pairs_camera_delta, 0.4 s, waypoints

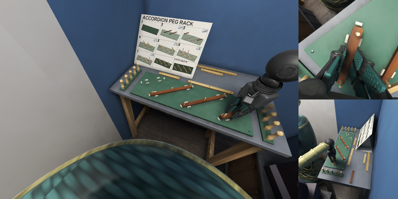R 384 55 477, 0 64 77, -26 -74 62, 19. Base. Camera 435, 0 -64 -77

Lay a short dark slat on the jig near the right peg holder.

position x=-1 y=+4 z=+2 rotation rx=-0.1 ry=+0.0 rz=+0.1 grip=-19 | base forward=+0 left=+0 turn_left=+0.0
